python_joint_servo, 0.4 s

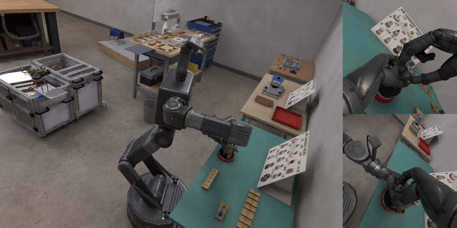R joints 101 22 -119 118 -126 36 -127, 351 42 944, 1 -1 -100, 45 90 -1, 26, tips 15 26 124, 24 68 126, 7 67 125, -10 40 66, -22 39 60. L joints -15 10 -19 110 70 -13 22, 388 16 896, 33 -94 -9, -94 -33 1, 51, tips 15 -18 128, 27 -87 127, 3 -81 131, -13 -118 118, -30 -109 99. Torso joints 347. Base. Camera 105 -1127 1840, -9 82 -56, 97 21 14
right.servo_j([1.764, 0.376, -2.072, 2.067, -2.196, 0.629, -2.209])
right.gripper.move(0.026)
right.move_thumb(0.015, 0.026, 0.124)
right.move_index(0.024, 0.068, 0.126)
right.move_middle(0.007, 0.067, 0.125)
right.move_ring(-0.010, 0.040, 0.066)
right.move_little(-0.022, 0.039, 0.060)
left.servo_j([-0.269, 0.178, -0.334, 1.917, 1.215, -0.235, 0.377])
left.gripper.move(0.051)
left.move_thumb(0.015, -0.018, 0.128)
left.move_index(0.027, -0.087, 0.127)
left.move_middle(0.003, -0.081, 0.131)
left.move_ring(-0.013, -0.118, 0.118)
left.move_little(-0.030, -0.109, 0.099)
torso.move(0.347)
base.move(0.000, 0.000, 0.000)

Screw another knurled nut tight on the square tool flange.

right.servo_j([1.872, 0.332, -2.197, 1.998, -1.933, 0.381, -2.546])
right.move_thumb(0.015, 0.027, 0.124)
right.move_index(0.024, 0.067, 0.125)
right.move_ring(-0.010, 0.041, 0.066)
right.move_little(-0.022, 0.039, 0.059)
left.servo_j([-0.269, 0.176, -0.336, 1.917, 1.210, -0.232, 0.371])
left.gripper.move(0.036)
left.move_thumb(0.016, -0.049, 0.123)
left.move_index(0.025, -0.067, 0.127)
left.move_middle(0.003, -0.071, 0.129)
left.move_ring(-0.014, -0.117, 0.118)
left.move_little(-0.031, -0.110, 0.098)
